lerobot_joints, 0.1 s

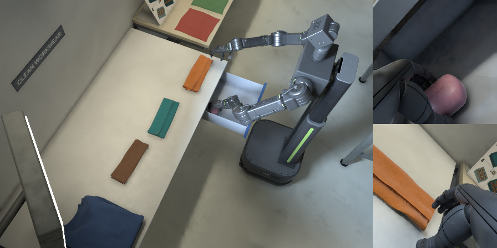R joints 41 25 -49 90 16 -70 47, 613 -122 883, 10 0 -100, 100 0 10, 55, tips 13 5 105, 18 73 105, 3 73 105, -11 73 102, -23 75 92. L joints 51 25 -111 75 -2 -49 110, 508 116 665, 12 0 -99, -99 0 -12, 59, tips 12 -3 105, 18 -75 105, 3 -75 105, -10 -75 103, -23 -72 92. Torso joints 759. Base. Camera 262 1352 2641, 17 -46 -87, -92 -39 3
{"right_j1.pos": 41.5, "right_j2.pos": 25.3, "right_j3.pos": -49.5, "right_j4.pos": 89.8, "right_j5.pos": 16.0, "right_j6.pos": -69.9, "right_j7.pos": 46.9, "right_grip.pos": 69, "right_thumb_x.pos": 12.6, "right_thumb_y.pos": 5.4, "right_thumb_z.pos": 104.5, "right_index_x.pos": 17.8, "right_index_y.pos": 73.3, "right_index_z.pos": 105.5, "right_middle_x.pos": 3.1, "right_middle_y.pos": 73.3, "right_middle_z.pos": 105.0, "right_ring_x.pos": -10.9, "right_ring_y.pos": 73.5, "right_ring_z.pos": 101.8, "right_little_x.pos": -22.8, "right_little_y.pos": 75.2, "right_little_z.pos": 91.6, "left_j1.pos": 51.5, "left_j2.pos": 25.3, "left_j3.pos": -110.7, "left_j4.pos": 75.1, "left_j5.pos": -2.3, "left_j6.pos": -48.9, "left_j7.pos": 110.1, "left_grip.pos": 73, "left_thumb_x.pos": 12.4, "left_thumb_y.pos": -3.0, "left_thumb_z.pos": 104.6, "left_index_x.pos": 17.5, "left_index_y.pos": -74.6, "left_index_z.pos": 105.3, "left_middle_x.pos": 3.0, "left_middle_y.pos": -74.6, "left_middle_z.pos": 105.4, "left_ring_x.pos": -10.1, "left_ring_y.pos": -74.8, "left_ring_z.pos": 102.7, "left_little_x.pos": -23.0, "left_little_y.pos": -71.8, "left_little_z.pos": 92.0, "t1.pos": 759.1, "forward.pos": 0.0, "left.pos": 0.0, "turn_left.pos": 0.0}

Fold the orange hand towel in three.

{"right_j1.pos": 41.5, "right_j2.pos": 25.3, "right_j3.pos": -49.5, "right_j4.pos": 89.8, "right_j5.pos": 16.0, "right_j6.pos": -69.9, "right_j7.pos": 46.9, "right_grip.pos": 69, "right_thumb_x.pos": 12.7, "right_thumb_y.pos": 6.4, "right_thumb_z.pos": 104.5, "right_index_x.pos": 17.8, "right_index_y.pos": 73.4, "right_index_z.pos": 105.5, "right_middle_x.pos": 3.0, "right_middle_y.pos": 73.7, "right_middle_z.pos": 105.8, "right_ring_x.pos": -10.8, "right_ring_y.pos": 73.6, "right_ring_z.pos": 101.8, "right_little_x.pos": -22.8, "right_little_y.pos": 75.3, "right_little_z.pos": 91.9, "left_j1.pos": 51.5, "left_j2.pos": 25.2, "left_j3.pos": -110.7, "left_j4.pos": 75.1, "left_j5.pos": -2.3, "left_j6.pos": -48.9, "left_j7.pos": 110.1, "left_grip.pos": 86, "left_thumb_x.pos": 12.4, "left_thumb_y.pos": 2.5, "left_thumb_z.pos": 104.5, "left_index_x.pos": 17.5, "left_index_y.pos": -79.5, "left_index_z.pos": 105.3, "left_middle_x.pos": 3.0, "left_middle_y.pos": -79.6, "left_middle_z.pos": 105.4, "left_ring_x.pos": -10.0, "left_ring_y.pos": -80.1, "left_ring_z.pos": 102.6, "left_little_x.pos": -22.9, "left_little_y.pos": -78.3, "left_little_z.pos": 90.1, "t1.pos": 759.0, "forward.pos": 0.0, "left.pos": 0.0, "turn_left.pos": 0.0}
